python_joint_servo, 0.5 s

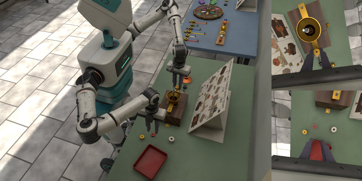R joints 102 58 -97 119 -83 89 -30, 393 -240 128, 0 0 -100, 100 2 0, 32. L joints 127 21 -126 103 122 -65 145, 429 94 143, 0 0 -100, -99 16 0, 23. Torso joints 326. Base. Camera 650 -856 1093, -33 62 -71, 92 39 -8
right.servo_j([1.784, 1.008, -1.699, 2.074, -1.444, 1.560, -0.529])
right.gripper.move(0.032)
left.servo_j([2.212, 0.363, -2.195, 1.805, 2.121, -1.141, 2.536])
left.gripper.move(0.023)
torso.move(0.326)
base.move(0.000, 0.000, 0.000)

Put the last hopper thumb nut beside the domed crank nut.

right.servo_j([1.800, 0.935, -1.683, 2.054, -1.415, 1.570, -0.475])
right.gripper.move(0.072)
left.servo_j([2.211, 0.488, -2.116, 1.876, 2.066, -1.235, 2.004])
left.gripper.move(0.013)
